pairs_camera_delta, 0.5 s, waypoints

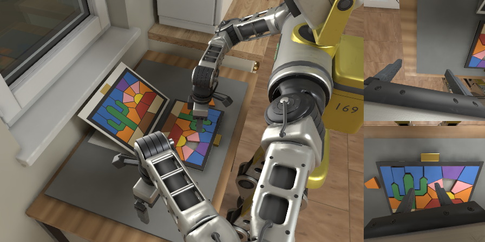R 64 6 1021, -1 67 75, -12 74 -66, 51. L -58 194 722, -1 66 75, 50 -65 58, 110. Base. Camera 839, 0 -66 -75

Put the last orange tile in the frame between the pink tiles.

R: position x=+33 y=-72 z=+66 rotation rx=-0.1 ry=+1.7 rz=+2.1 grip=+4 | L: position x=+0 y=+0 z=+0 | base forward=+0 left=+0 turn_left=+0.0
